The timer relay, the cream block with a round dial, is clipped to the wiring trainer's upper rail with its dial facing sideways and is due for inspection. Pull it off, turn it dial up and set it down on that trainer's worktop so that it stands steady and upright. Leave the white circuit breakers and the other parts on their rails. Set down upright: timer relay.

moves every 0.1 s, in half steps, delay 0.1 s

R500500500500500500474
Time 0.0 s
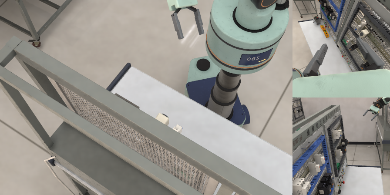C562 R532748439525551418421461452080e599686522

R499502498502502499500
R497506492501508497500
R496514479504516495500
R493522464506528491500
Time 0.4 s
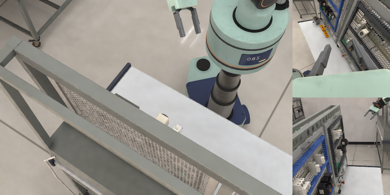C562 R532748438524551417420462454054e600686522

R491530451508536487500
R489536440507540486500
R486538435507540486500
R485540431507540486500
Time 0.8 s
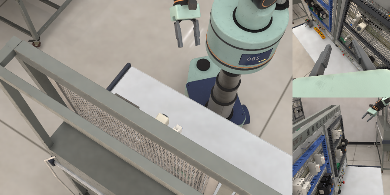C562 R530754429510553416409470470054e601686521

R483538430506540487500
R484538432506540487500
R482536433506542487500
R481536431504542485500
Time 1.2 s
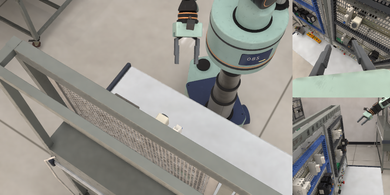C562 R527761416495556418402479492054e599686518

R476536432503542486500
R475534433503540486500
R473534434503540486500
R471532435500540486500
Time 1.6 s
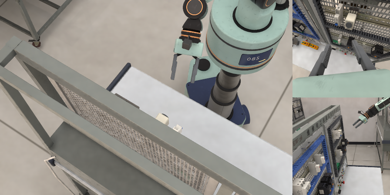C562 R523767404480560422402488516054e594687512

R469532439500542486500
R467530447500542486500
R472520458499536488500
R478512471499526491500
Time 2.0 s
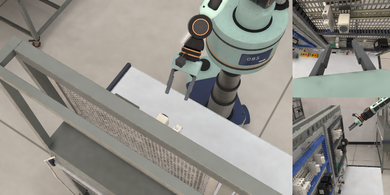C562 R517773394467563429408497540054e589690503

R487506484499516496500
hold
hold
hold
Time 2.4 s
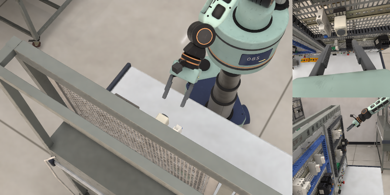C562 R515775391462563432413500548054e590692497

hold
hold
R497502495500502500500
R491506487500506500500
R479516468502512499500
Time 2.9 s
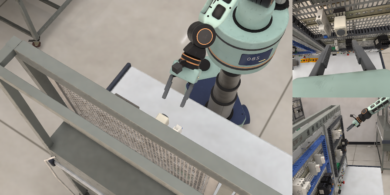C562 R515775391462563433413500549054e590692497

R467524450502514499500
R460532435502512499500
R458532432
R459530441
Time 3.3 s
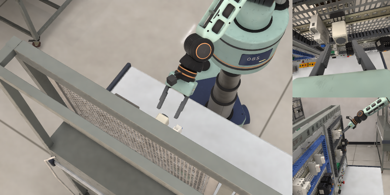C562 R509779382458564436417500555054e590696486

R464524449
R475518462
R484512472
hold
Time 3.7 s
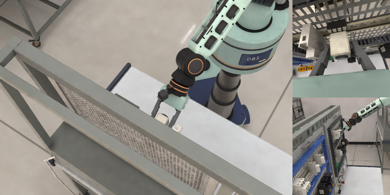C562 R503784373457564437417500556054e586702475

hold
R498498501
R500498500500500500460
R500500500500500500460
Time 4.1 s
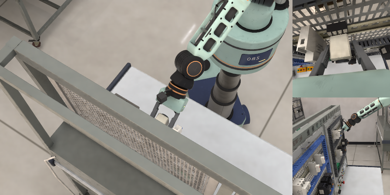C562 R503784372457564436417500556054e585703473

R500500500500500500460
R500500500500500500460
R500498500500500500462
hold
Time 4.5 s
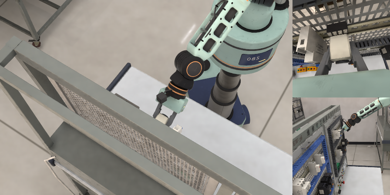C562 R503785372457564436417500556037e585704473

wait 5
R503498505
R508498512
R512496518
R519496528
R530494545
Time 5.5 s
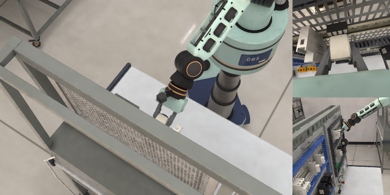C562 R503785372457564436417500556037e585703474

R537492557
R535494556
R536496558
R534494554
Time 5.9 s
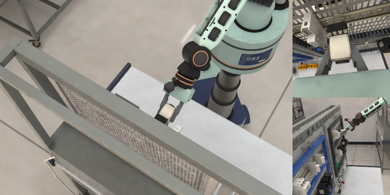C562 R509784381457564436417500556037e587698482

R530494545
R517498525
hold
hold
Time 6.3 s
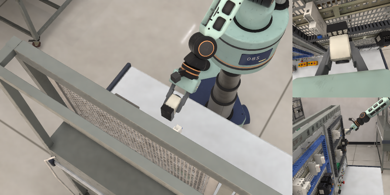C562 R514783388457564436417500556037e588694490

hold
hold
hold
hold
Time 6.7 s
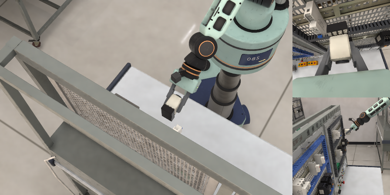C562 R514783388457564436417500556037e588694490

R505500516502498503500
R508504533508494509500
R506516563515490519500
R500528587521484524500
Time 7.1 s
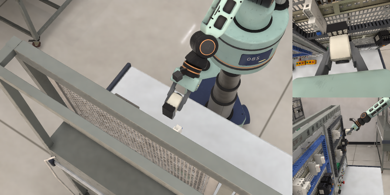C562 R515783391457565437416496554037e589693492

R489546599526482528500
R478554601528480527500e472494545
R473566597529480526500e466500532
R470572596529480526500e462506525
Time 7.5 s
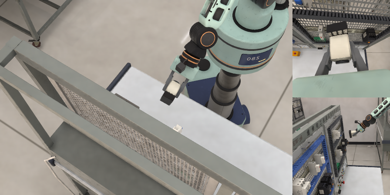C562 R512792408452566443413474542037e585691501

R465580595530478528500
R462584595532478527500
R460588589534478526500
R461588586533478524500
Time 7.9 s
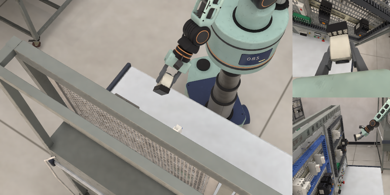C562 R506806425448568449415453523037e577693505

R461592583533478524500
R462594580534476523500
R461598576534476523500
R464600572535476520500
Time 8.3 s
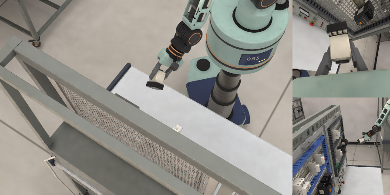C562 R499822439445571455421439500037e567698503

R464604569535476520500
R465604566534476518500
R469608561534476518500
R469608559535476517500
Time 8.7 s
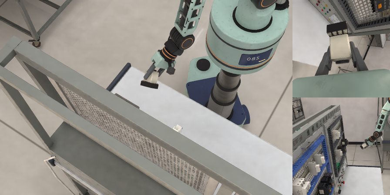C562 R493841451443573462431432475037e554707498

R471612555537474516500
R474614551536474515500
R475616545536474515500
R479618540536474515500
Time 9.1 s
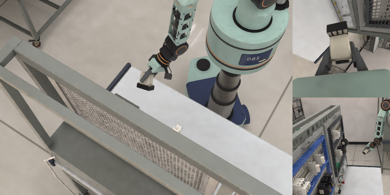C562 R488861461441575469444435450037e541721489

R481618537537474512500
R484620534537472512500
R487622530537472509500
R489624527537472509500e488626427
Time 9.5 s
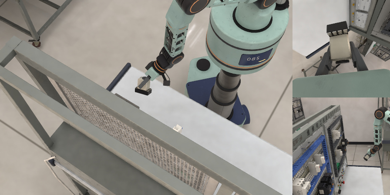C562 R484883467440576476459445427037e533741477

R490624521536472507500e499630426
R492624517536472507500
R494624513535472506500
R498624511537472505500
